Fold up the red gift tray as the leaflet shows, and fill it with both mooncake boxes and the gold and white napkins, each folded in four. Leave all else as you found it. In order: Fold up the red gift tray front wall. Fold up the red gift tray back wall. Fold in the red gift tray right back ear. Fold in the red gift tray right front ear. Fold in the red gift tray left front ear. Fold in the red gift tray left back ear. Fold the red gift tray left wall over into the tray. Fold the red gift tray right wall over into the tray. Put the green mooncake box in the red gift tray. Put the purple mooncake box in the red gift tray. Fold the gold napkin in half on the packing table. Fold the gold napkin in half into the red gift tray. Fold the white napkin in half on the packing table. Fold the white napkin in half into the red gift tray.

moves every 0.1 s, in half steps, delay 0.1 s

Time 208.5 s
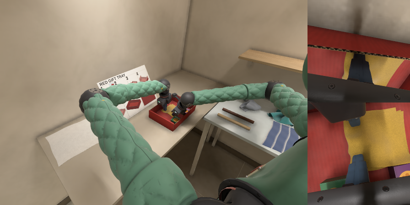C536 R541678458473588538563486576000e680611438 L527678472513599507564486576000e446593369

R506456504498500502500e504478502 L506456500498500502500
R513452513496500504500 L515452509496500504500
R518456520494500505500 L521454518494500505500
R515472515 L517472513
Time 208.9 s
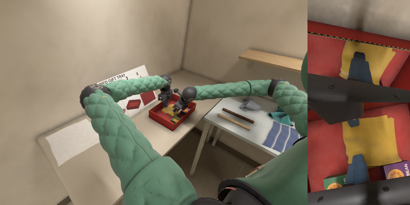C536 R542670460472589536563489577000e682606438 L529670473511599505564489576000e447589371

R506488504 L506488504
hold
hold
hold
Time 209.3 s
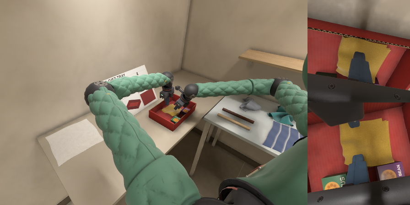C536 R543668462471589535563491577000e685605437 L531668475510599503564491576000e450587373

hold
R502498498 L504496498
R502498498 L502496500
hold
